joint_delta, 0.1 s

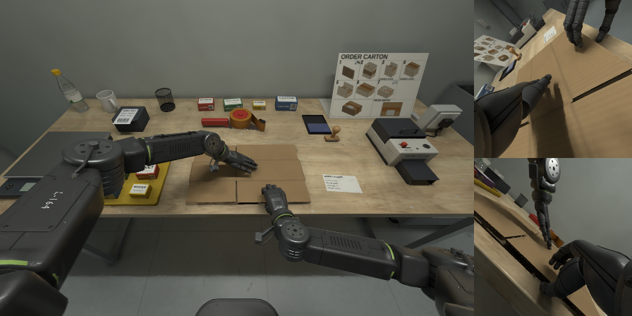R joints 29 46 -80 123 149 67 -93, 444 -99 903, 49 7 -87, 86 12 50, 34, tips 13 17 105, 18 63 105, 3 63 105, -10 64 102, -23 65 92. L joints 76 18 -105 64 108 -38 -40, 568 9 887, -1 6 -100, -27 96 6, 26, tips 46 -87 62, 23 -121 81, 4 -130 84, -15 -122 82, -33 -101 75. Torso joints 808. Base. Head 0 49. Camera 130 -1 1476, 66 0 -75, 0 -100 0

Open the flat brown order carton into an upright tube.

R505497503487504490502503t500497500i500500500m500500500r500500500l500500500 L501490494487499488503485t500500500i500500500m502512512r499500500l500500500 B500500500 E500500
